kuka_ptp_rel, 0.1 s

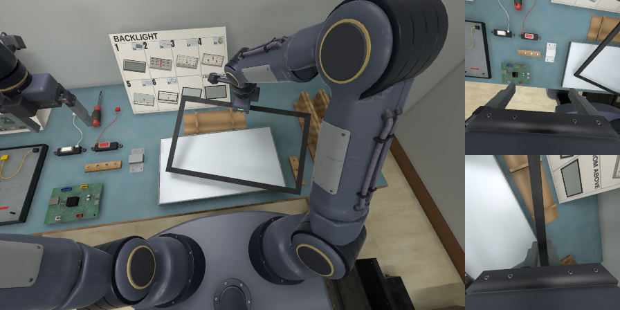R joints -35 35 -21 102 -30 39 -32, 510 -121 178, 30 -12 -95, 89 -31 32, 17. L joints 2 3 -5 94 -20 81 -4, 388 339 334, 0 0 -100, 0 -100 0, 110. Torso joints 541. Base. Head -8 62. Camera 36 -9 736, 47 -7 -88, -15 -99 0

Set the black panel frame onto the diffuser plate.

R: PTP_REL {A1 1.44, A2 2.37, A3 2.31, A4 -2.05, A5 1.31, A6 1.22, A7 -2.85}
R: GRIP(0.4)
